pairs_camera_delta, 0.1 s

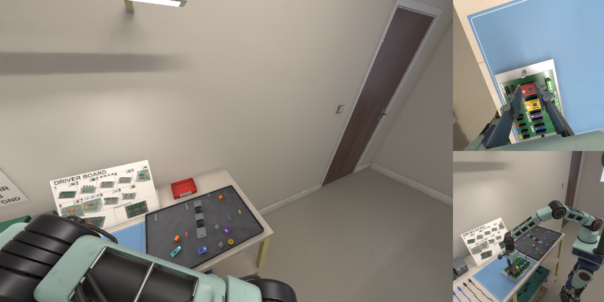R -538 491 533, 0 86 51, -42 -46 78, 34. Base. Camera 742, 0 -86 -51

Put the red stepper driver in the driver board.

position x=+1 y=+12 z=+7 rotation rx=+0.2 ry=+0.2 rz=-0.2 grip=-34 | base forward=+0 left=+0 turn_left=+0.0
